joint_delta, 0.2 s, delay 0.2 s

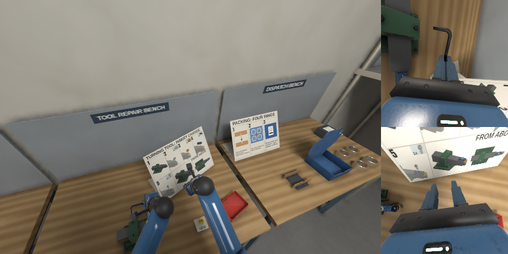R joints -28 7 109 0 -80 166, 534 25 153, 52 27 -81, 63 -76 15, 34. L joints -20 -9 118 -42 -95 -55, 437 241 128, 38 57 -73, 79 22 58, 6. Torso joints 771. Base. Camera 116 3 860, 79 4 -62, 5 -100 0

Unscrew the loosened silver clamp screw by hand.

R399556443505339495500 L816510553835577178494 B500500500
